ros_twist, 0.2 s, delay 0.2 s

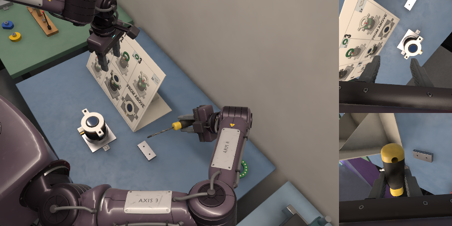R 509 -213 1072, -18 75 -63, -37 -65 -67, 32. L 441 36 1262, 0 1 -100, -97 -23 0, 56. Base. Camera 73 -474 1937, 43 32 -85, 64 -77 4

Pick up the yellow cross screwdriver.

right_twist: {linear: {x: -0.024, y: 0.016, z: 0.018}, angular: {x: 0.20, y: -0.25, z: 0.17}}
right_gripper: {position: 0.000}
left_twist: {linear: {x: -0.007, y: -0.021, z: -0.006}, angular: {x: -0.05, y: 0.00, z: -0.33}}
left_gripper: {position: 0.056}
cmd_vel: {linear: {x: 0.000, y: 0.000}, angular: {z: 0.00}}
